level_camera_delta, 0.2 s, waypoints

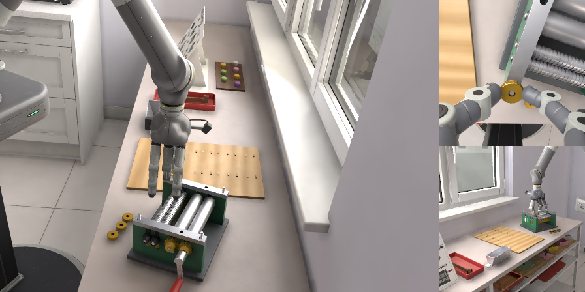R -62 707 960, 0 100 1, -3 1 -100, 22, tips 0 -24 176, 30 94 176, 0 22 177, -30 95 176. Base. Camera 858, 6 54 84, 99 -10 0

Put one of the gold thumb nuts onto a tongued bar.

R501500501499596500486t500509497i500500500m500488496
